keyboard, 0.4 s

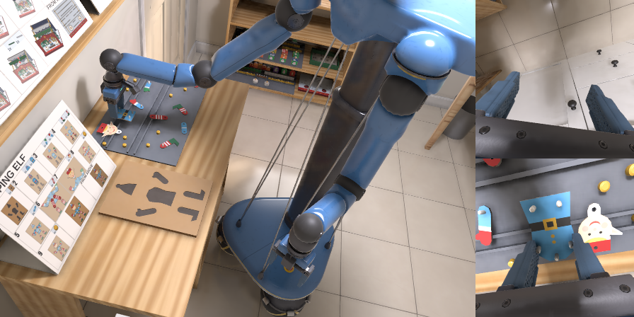R -317 1057 1155, 0 100 0, -19 0 -98, 48. L 291 1067 549, -2 100 -2, 77 0 -63, 94. Base. Camera 1120, 10 74 67, 99 -13 0

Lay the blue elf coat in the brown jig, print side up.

R> d46 r1 s82 x10
